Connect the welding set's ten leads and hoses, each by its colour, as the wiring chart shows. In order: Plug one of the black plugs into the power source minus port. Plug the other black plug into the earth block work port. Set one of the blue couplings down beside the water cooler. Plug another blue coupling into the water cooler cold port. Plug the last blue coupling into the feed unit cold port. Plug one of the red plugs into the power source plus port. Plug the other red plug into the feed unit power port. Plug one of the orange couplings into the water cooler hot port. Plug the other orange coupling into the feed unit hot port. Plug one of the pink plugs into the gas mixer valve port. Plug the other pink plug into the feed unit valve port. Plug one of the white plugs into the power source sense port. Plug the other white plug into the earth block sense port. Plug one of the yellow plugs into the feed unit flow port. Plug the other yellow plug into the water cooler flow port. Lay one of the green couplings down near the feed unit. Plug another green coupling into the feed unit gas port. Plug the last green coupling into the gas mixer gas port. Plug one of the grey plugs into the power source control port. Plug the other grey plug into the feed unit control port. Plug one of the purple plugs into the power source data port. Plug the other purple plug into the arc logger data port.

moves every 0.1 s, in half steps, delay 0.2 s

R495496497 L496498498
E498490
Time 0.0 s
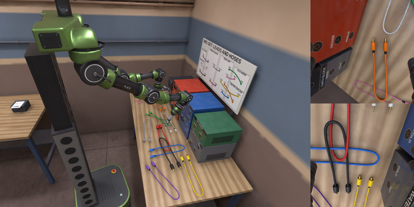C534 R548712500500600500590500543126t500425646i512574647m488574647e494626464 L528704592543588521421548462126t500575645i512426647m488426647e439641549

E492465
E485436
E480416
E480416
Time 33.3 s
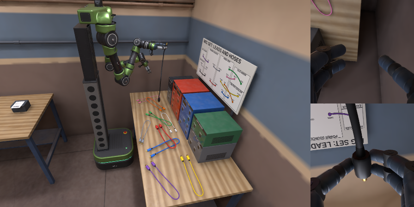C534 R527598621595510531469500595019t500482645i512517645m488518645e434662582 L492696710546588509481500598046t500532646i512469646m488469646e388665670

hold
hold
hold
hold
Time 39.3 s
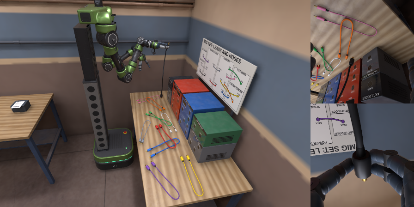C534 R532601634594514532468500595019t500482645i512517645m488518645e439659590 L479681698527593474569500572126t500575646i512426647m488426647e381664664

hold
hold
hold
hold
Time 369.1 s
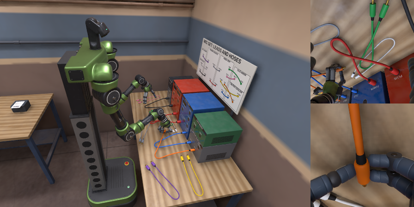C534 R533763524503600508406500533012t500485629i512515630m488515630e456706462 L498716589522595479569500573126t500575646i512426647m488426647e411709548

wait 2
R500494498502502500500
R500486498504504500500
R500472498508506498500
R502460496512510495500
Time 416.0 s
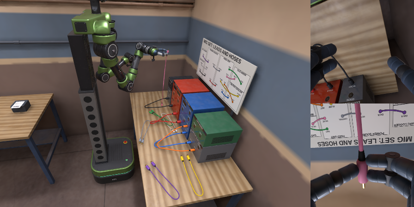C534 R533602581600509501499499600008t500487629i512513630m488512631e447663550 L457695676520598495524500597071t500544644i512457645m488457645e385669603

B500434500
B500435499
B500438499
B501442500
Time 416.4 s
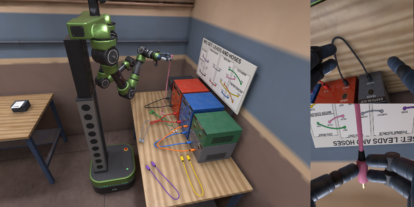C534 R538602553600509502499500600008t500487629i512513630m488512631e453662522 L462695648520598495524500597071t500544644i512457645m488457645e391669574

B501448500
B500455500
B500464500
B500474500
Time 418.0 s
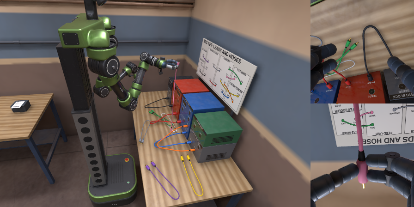C534 R544602522600509501499500600008t500487629i512513630m488512631e459662491 L469695618520598495524500597071t500544644i512457645m488457645e397669544

hold
hold
hold
hold
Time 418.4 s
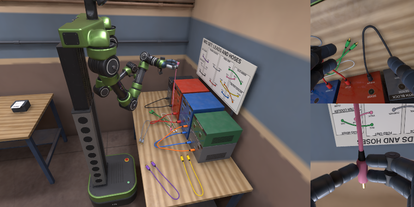C534 R544602522600509501499500600008t500487629i512513630m488512631e459662491 L469695618520598495524500597071t500544644i512457645m488457645e397669544

hold
hold
hold
hold
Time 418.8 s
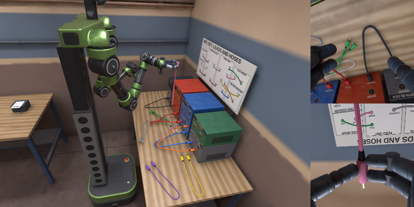C534 R544602522600509501499500600008t500487629i512513630m488512631e459662491 L469695618520598495524500597071t500544644i512457645m488457645e397669544

hold
hold
hold
hold
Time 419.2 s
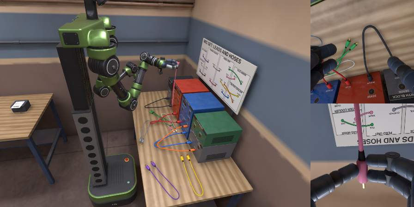C534 R544602522600509501499500600008t500487629i512513630m488512631e459662491 L469695618520598495524500597071t500544644i512457645m488457645e397669544

hold
hold
hold
hold
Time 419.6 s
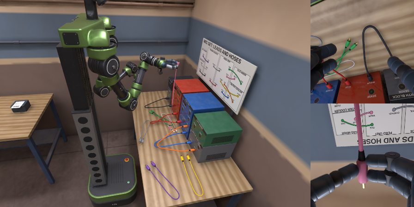C534 R544602522600509501499500600008t500487629i512513630m488512631e459662491 L469695618520598495524500597071t500544644i512457645m488457645e397669544

hold
hold
hold
hold
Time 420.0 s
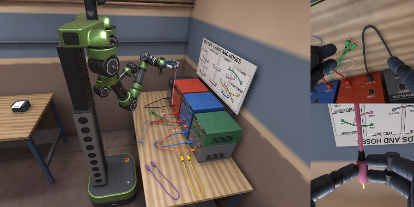C534 R544602522600509501499500600008t500487629i512513630m488512631e459662491 L469695618520598495524500597071t500544644i512457645m488457645e397669544

hold
hold
hold
hold
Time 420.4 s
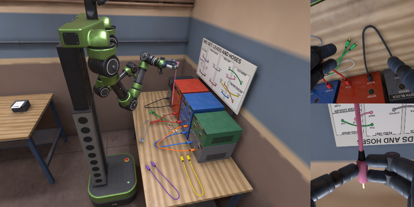C534 R544602522600509501499500600008t500487629i512513630m488512631e459662491 L469695618520598495524500597071t500544644i512457645m488457645e397669544

hold
hold
hold
hold
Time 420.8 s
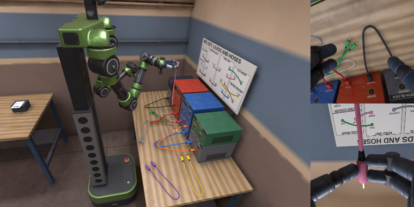C534 R544602522600509501499500600008t500487629i512513630m488512631e459662491 L469695618520598495524500597071t500544644i512457645m488457645e397669544

hold
hold
hold
hold
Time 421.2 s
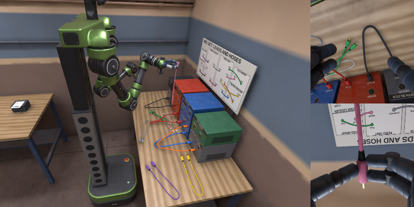C534 R544602522600509501499500600008t500487629i512513630m488512631e459662491 L469695618520598495524500597071t500544644i512457645m488457645e397669544

hold
hold
hold
hold
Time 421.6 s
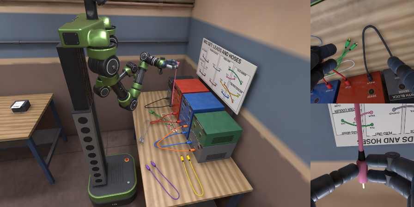C534 R544602522600509501499500600008t500487629i512513630m488512631e459662491 L469695618520598495524500597071t500544644i512457645m488457645e397669544

hold
R496506498500500498500
R492518498500500496500
R486538499500502496500
R480556499
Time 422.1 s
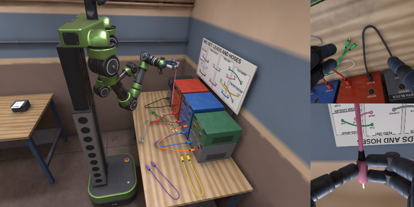C534 R544603522600508501499500600008t500487629i512513630m488512631e458663491 L469695618520598495524500597071t500544644i512457645m488457645e397669544

R472576500500502500500
R466588498500502504500
R462594496500502508500
R458596492501502510500
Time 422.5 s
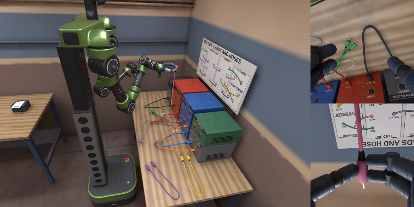C534 R541612523600507500500500600008t500487629i512513630m488512631e453667484 L469695618520598495524500597071t500544644i512457645m488457645e397669544

R455594488501502514500
R453592485501500516500
R451590483501498520500
R449590481499498522500
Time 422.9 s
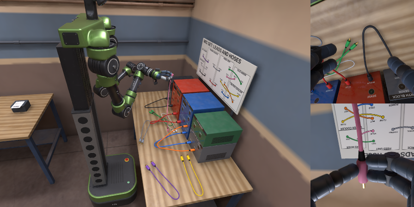C534 R535628522599513499501500600008t500487629i512513630m488512631e447670476 L469695618520598495524500597071t500544644i512457645m488457645e397669544

R447592479499496524500
R447592479499494526500
R449590477500492528500
R449588475500492530500
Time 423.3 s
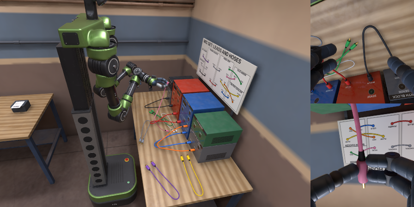C534 R527643519597524501499500600008t500487629i512513630m488512631e441672467 L469695618520598495524500597071t500544644i512457645m488457645e397669544

R452588471500490532500
R458590468498490534500
R468590462498488536500
R479588455496488536500
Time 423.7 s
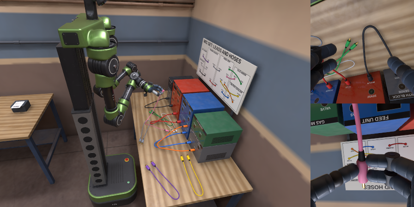C534 R519658516592540506494500600008t500487629i512513630m488512631e437673457 L469695618520598495524500597071t500544644i512457645m488457645e397669544

R493586446496488536500
R505584440496488536500
R518578435496488536500
R530574434494490536500
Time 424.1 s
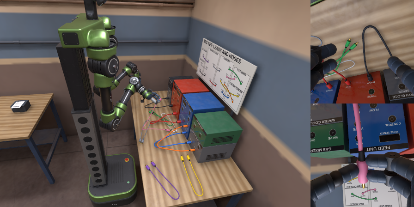C534 R516672508582557510487500599008t500487629i512513630m488512631e432672448 L469695618520598495524500597071t500544644i512457645m488457645e397669544

R542570436494490534500
R553566437494492534500
R563560440494494534500
R571554444494496534500
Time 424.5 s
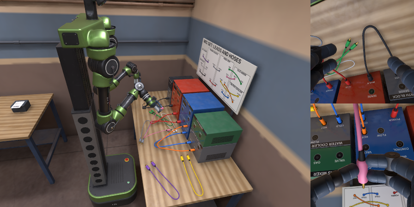C534 R521685498568572513481500598008t500487629i512513630m488512631e428672446 L469695618520598495524500597071t500544644i512457645m488457645e397669544

R577550446492496533500
R583546449492496533500
R588544453492496533500
R590542457492498533500
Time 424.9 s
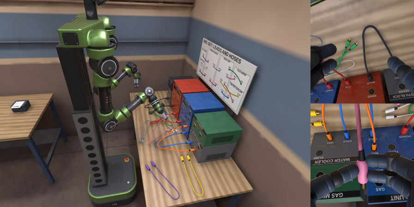C534 R533695490552584512478500598008t500487629i512513630m488512631e434673453 L469695618520598495524500597071t500544644i512457645m488457645e397669544

R592538463492498533500
R594536469492498533500
R599532478492498531500
R601530486494498530500
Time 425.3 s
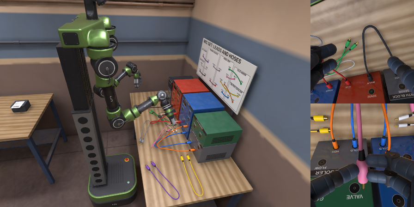C534 R547702483536593509477500597008t500488629i512513630m488512631e450672461 L469695618520598495524500597071t500544644i512457645m488457645e397669544

R596524493493498526500
R586518497493498524500
R564514498493498520500
R544508498495498516500
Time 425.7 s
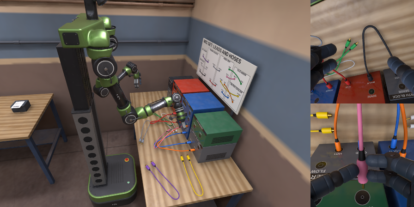C534 R563707481519598505476499597008t500488629i512513630m488512631e470666467 L469695618520598495524500597071t500544644i512457645m488457645e397669544

R524504497
Rt500502499i500498499m500498499
Rm500499499
hold
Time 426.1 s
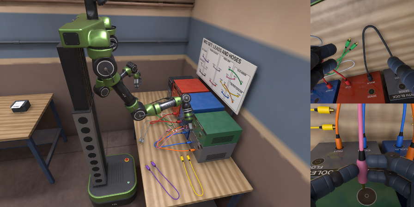C534 R570709481511599503475500597008t500488629i512513630m488512631e478662469 L469695618520598495524500597071t500544644i512457645m488457645e397669544

hold
hold
hold
R498498500
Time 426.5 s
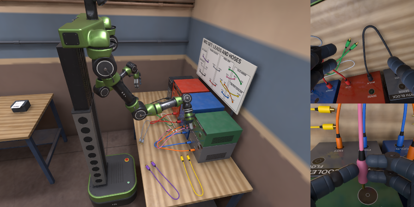C534 R570709481510599503475500597008t500487629i512513630m488512630e478662469 L469695618520598495524500597071t500544644i512457645m488457645e397669544

R498498502
hold
R498498502
hold
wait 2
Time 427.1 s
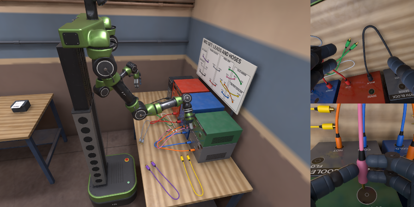C534 R570709481510599503475500597008t500487629i512513630m488512630e478662469 L469695618520598495524500597071t500544644i512457645m488457645e397669544

R504498502500500502500
R508498506
R514498507500500504500
R514500507498500504500
R510500505
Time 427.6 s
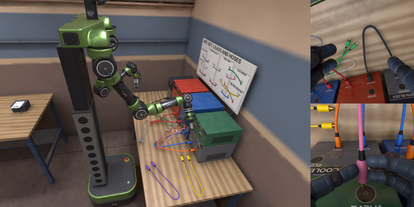C534 R572709482509600503475500597008t500487629i512513630m488512630e480660470 L469695618520598495524500597071t500544644i512457645m488457645e397669544

hold
hold
hold
hold
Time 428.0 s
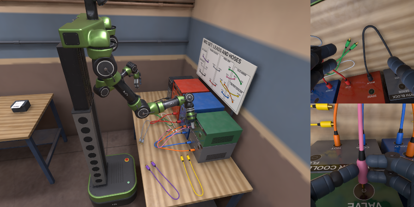C534 R573709483508600502475500597008t500487629i512513630m488512630e482659471 L469695618520598495524500597071t500544644i512457645m488457645e397669544

Rt500504498i500497498m500498499
R500498500500500502500
Ri500496498m500497499
hold
R500498500t500504498
hold
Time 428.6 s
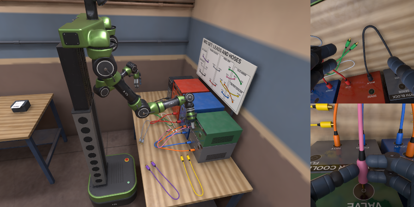C534 R573709483507600502475500597008t500488629i512513630m488512630e483659471 L469695618520598495524500597071t500544644i512457645m488457645e397669544

R502498500
R502498500
R504498500
hold
R502498500
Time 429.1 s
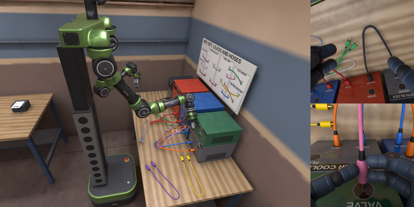C534 R574709483507600502475500597007t500488629i512513630m488512630e484658471 L469695618520598495524500597071t500544644i512457645m488457645e397669544

hold
R502498500
R502498500
R504498500
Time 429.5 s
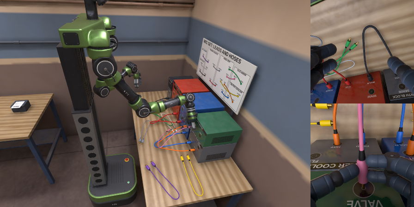C534 R575709483507600502475500597007t500488629i512513630m488512630e484658471 L469695618520598495524500597071t500544644i512457645m488457645e397669544

R504498500
R504498500
R506498500
R506498500
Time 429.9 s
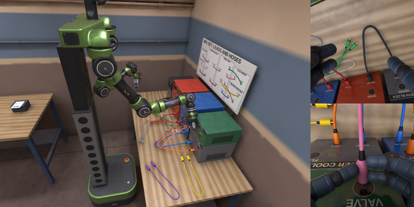C534 R575709483507600502475500597007t500488629i512513630m488512630e485657472 L469695618520598495524500597071t500544644i512457645m488457645e397669544

R506498502t500505497
R508498502t500506497i500495498m500496499
R498498500i500495497
Rm500496498
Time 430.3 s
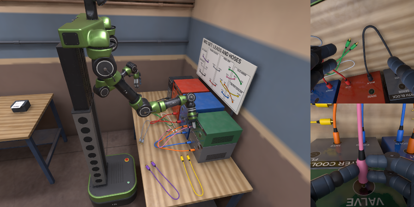C534 R576709483507600502475500597007t500488629i512513630m488512630e486657472 L468695618520598495524500597071t500544644i512457645m488457645e397669544

hold
hold
hold
hold
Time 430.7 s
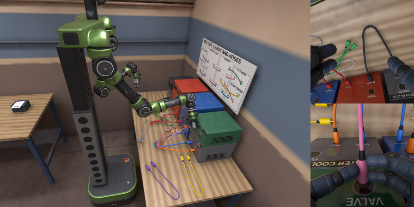C534 R576709483507600502475500597007t500488629i512513630m488512630e485657472 L469695618520598495524500597071t500544644i512457645m488457645e397669544

Rt500507496i500494497m500495498
R498498500500500504500i500493497
R498498500498500506500i500493496m500494497
R498498500498500506500
R498498500498500506500t500508496m500494498
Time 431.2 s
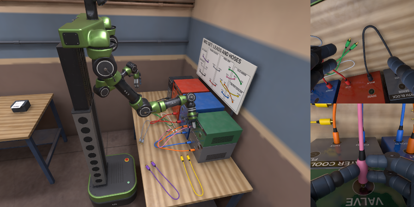C534 R576709483506600502475500597007t500488628i512513630m488512630e486657472 L469695618520598495524500597071t500544644i512457645m488457645e397669544

hold
R500498500
R502498500
hold
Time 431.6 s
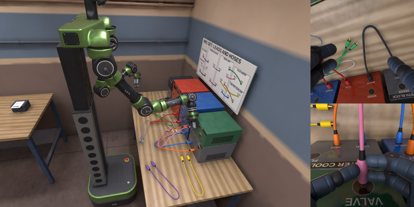C534 R576709483503600501475500597006t500489628i512513630m488512631e487656472 L469695618520598495524500597071t500544644i512457645m488457645e397669544

R504498500
R506498500
hold
R508498502
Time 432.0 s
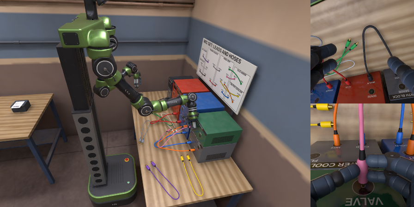C534 R576709483503600501475500597006t500489628i512513630m488512631e488655472 L468695618520598495524500597071t500544644i512457645m488457645e397669544

R508498502
hold
R506498500
R506498500
